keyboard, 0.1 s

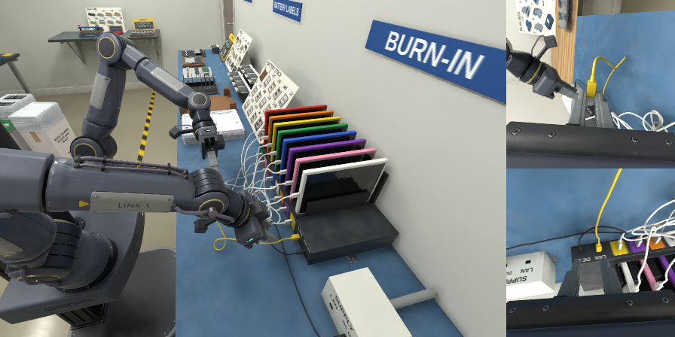R 43 477 336, 54 81 22, -24 -10 97, 27. L -97 423 482, 28 50 -82, -16 87 47, 11. Base. Camera 607, 1 64 77, 100 -1 0

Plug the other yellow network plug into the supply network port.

R> a13 r10 w3 i1 x3 L> x4
